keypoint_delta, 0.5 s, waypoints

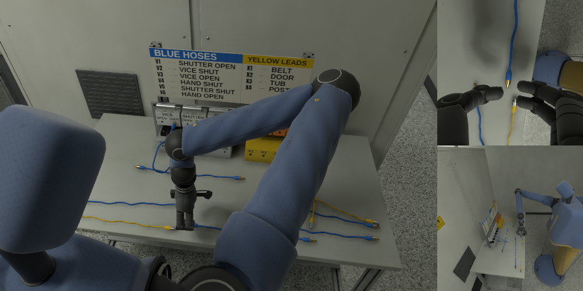R -105 1013 653, 0 100 1, -10 1 -100, 23, tips 0 -23 159, 15 21 160, -15 22 160. Base. Camera 1073, 0 71 71, 100 0 0

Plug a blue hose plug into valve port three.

R521551504501500503497499494t500500501i500500500m500501500 B500500500
